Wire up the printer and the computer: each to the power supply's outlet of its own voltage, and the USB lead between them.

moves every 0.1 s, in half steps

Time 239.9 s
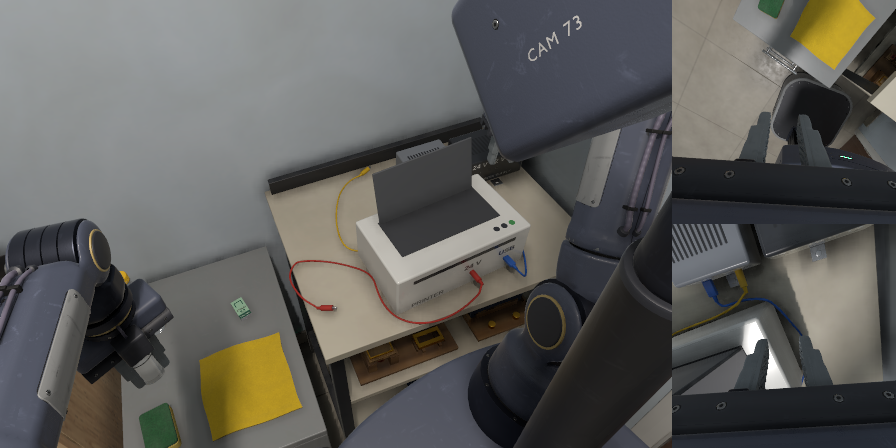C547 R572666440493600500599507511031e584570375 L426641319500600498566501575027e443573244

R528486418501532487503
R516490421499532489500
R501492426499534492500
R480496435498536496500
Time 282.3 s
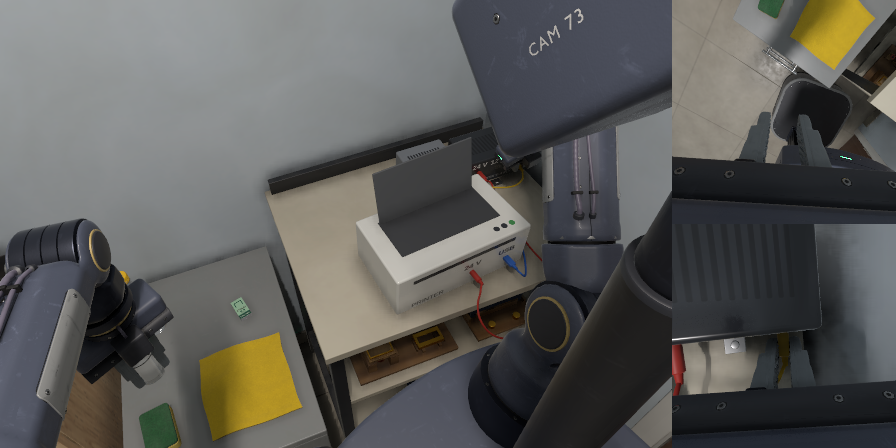C547 R593695469517589542590468531011e572584394 L426641319500600498566501575027e443573244

hold
hold
R500496497
R500484494
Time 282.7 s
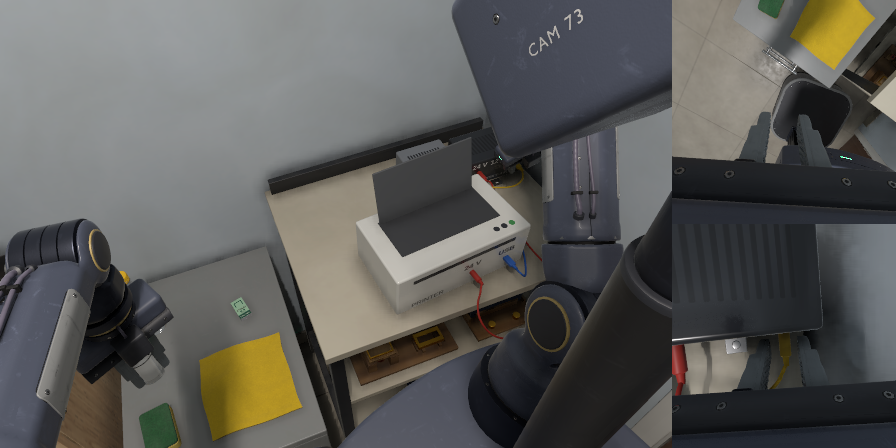C547 R592694469517589542590468531027e572583394 L426641319500600498566501575027e443573244

R497468492
R492452488
R489440485500500500505
R488438481496502502500
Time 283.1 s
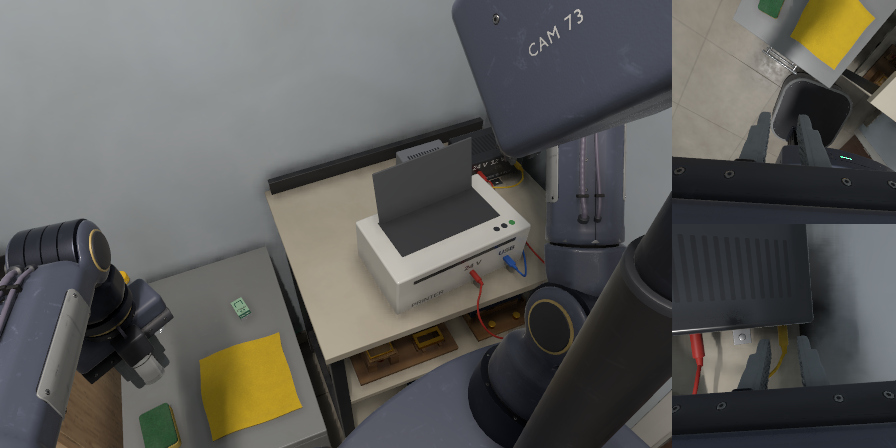C547 R590684467517589541590468531027e571578389 L426641319500600498566501575027e443573244

R486438480493502505512
R483440480486502506500
R482442478481502510508
R480442477479504511500
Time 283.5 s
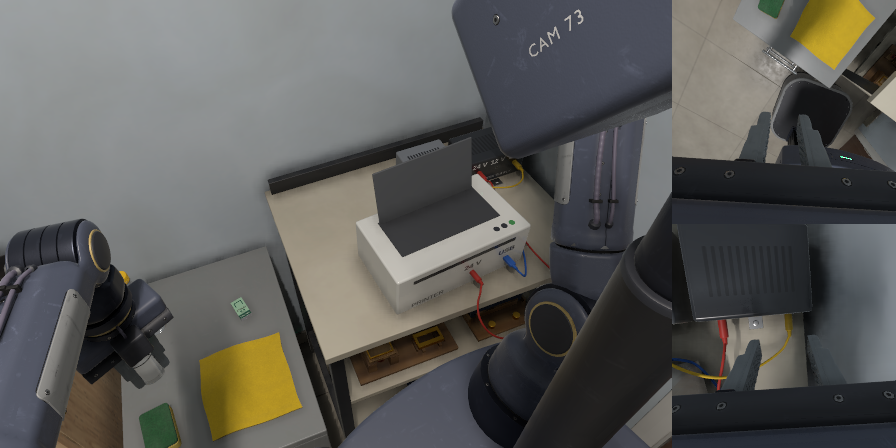C547 R587672463513594532592477532047e573572382 L426641319500600498566501575027e443573244

R482442476479506511508
R482442476479504511500
R484444475479502508508
R487442472482502508500
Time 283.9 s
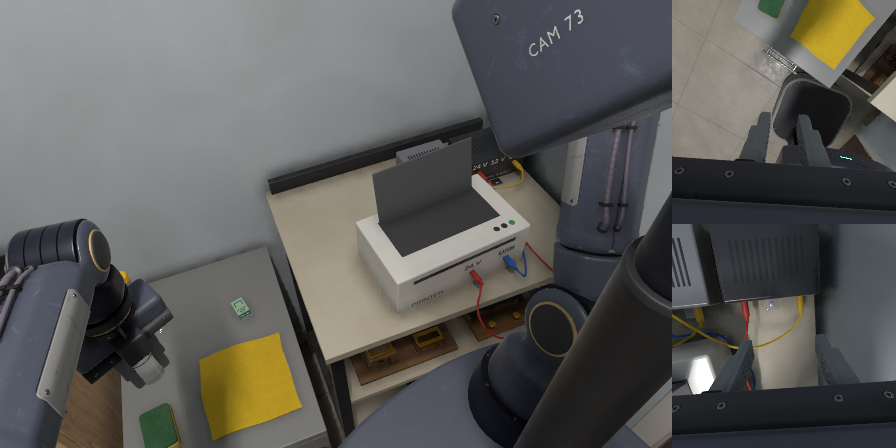C547 R583661458507598518594487532063e576569378 L426641319500600498566501575027e443573244

R490442469482502508509
R491440468482500508500
R491442468482500508505
R493452472485500505500
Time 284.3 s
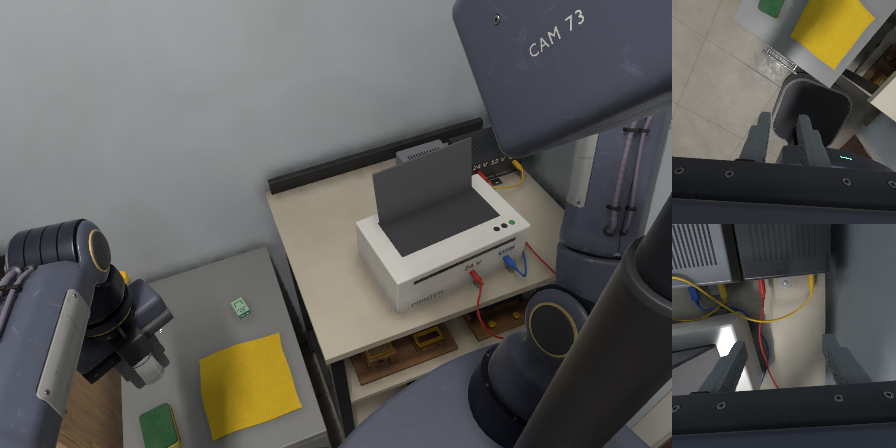C547 R581649452502600506594497533077e577568374 L426641319500600498566501575027e443573244

R494462476488502505500
R496480486
R500492494
hold
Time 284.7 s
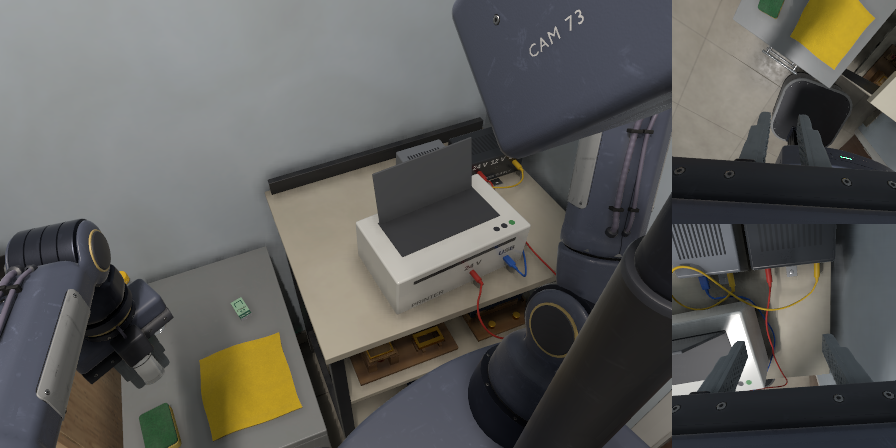C547 R580645450500600502595499532077e578567373 L426641319500600498566501575027e443573244

hold
hold
hold
hold
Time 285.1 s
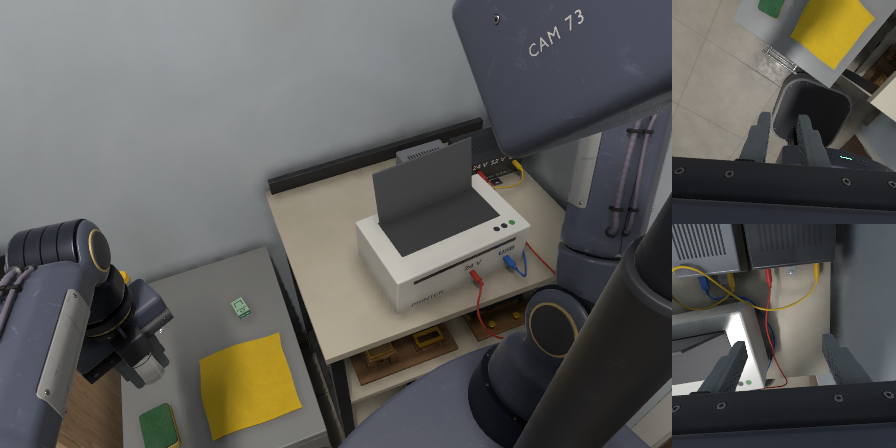C547 R580646450500600502595499532077e578567373 L426641319500600498566501575027e443573244

hold
hold
hold
hold
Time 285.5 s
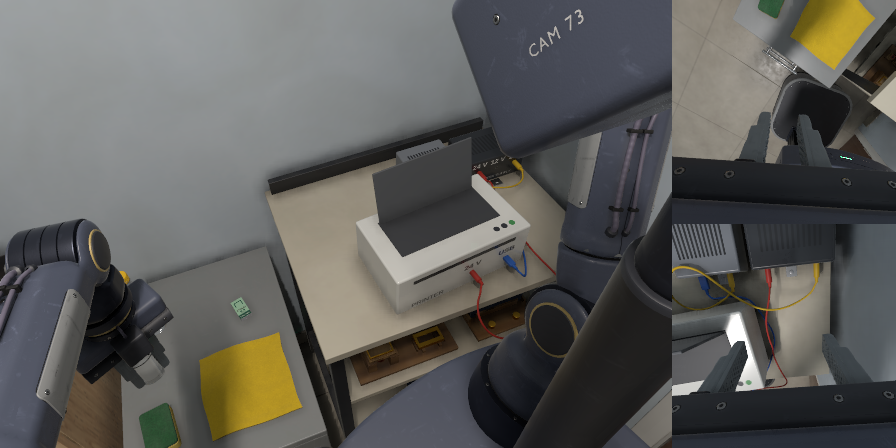C547 R580646450500600502595499532077e578567373 L426641319500600498566501575027e443573244

done
